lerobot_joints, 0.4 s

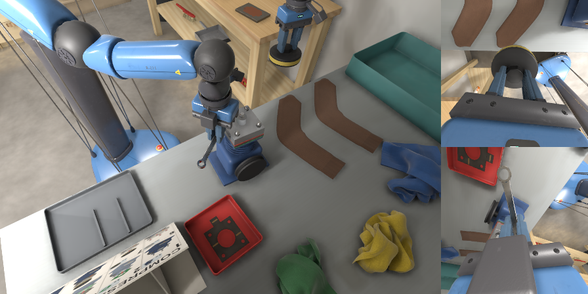R joints -11 44 60 0 -104 94, 667 -105 1074, 0 0 -100, -99 -12 0, 13. L joints 8 49 56 0 -105 135, 689 298 1107, 0 0 -100, -60 -80 0, 36. Torso joints 829. Base. Camera 878 -437 1589, -29 49 -82, 86 51 0
{"right_j1.pos": -10.7, "right_j2.pos": 44.2, "right_j3.pos": 59.5, "right_j4.pos": -0.1, "right_j5.pos": -103.8, "right_j6.pos": 93.7, "right_grip.pos": 14, "left_j1.pos": 7.8, "left_j2.pos": 48.9, "left_j3.pos": 56.4, "left_j4.pos": 0.2, "left_j5.pos": -105.3, "left_j6.pos": 135.1, "left_grip.pos": 38, "t1.pos": 828.9, "forward.pos": 0.0, "left.pos": 0.0, "turn_left.pos": 0.0}

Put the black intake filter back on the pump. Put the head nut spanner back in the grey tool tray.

{"right_j1.pos": -9.9, "right_j2.pos": 44.6, "right_j3.pos": 59.0, "right_j4.pos": -0.2, "right_j5.pos": -103.4, "right_j6.pos": 93.3, "right_grip.pos": 0, "left_j1.pos": 7.8, "left_j2.pos": 48.9, "left_j3.pos": 56.5, "left_j4.pos": 0.2, "left_j5.pos": -105.4, "left_j6.pos": 135.0, "left_grip.pos": 0, "t1.pos": 829.0, "forward.pos": 0.2, "left.pos": 0.0, "turn_left.pos": 0.0}
